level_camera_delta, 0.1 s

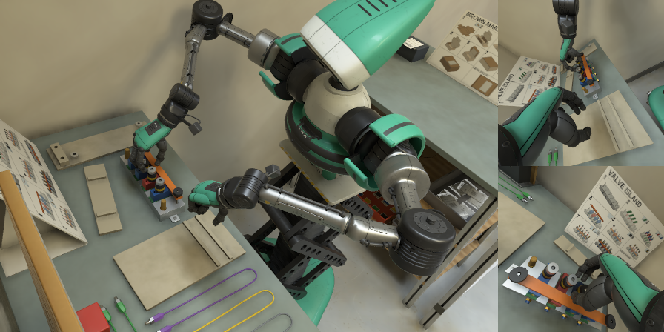R -142 851 861, 0 100 0, -83 0 -55, 27, tips 15 26 124, 24 68 125, 6 68 125, -10 40 66, -21 39 60. L 33 789 651, -2 100 0, 72 1 -69, 34, tips 15 -23 124, 23 -71 125, 6 -71 125, -10 -40 66, -21 -39 60. Base. Camera 1801, 11 68 72, 99 -16 0

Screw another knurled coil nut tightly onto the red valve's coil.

R507500485500467501499t500500500i500499500m500500500r500500500l500500500 L500500499t500500500i500500500r500500500l499500499 B500500500
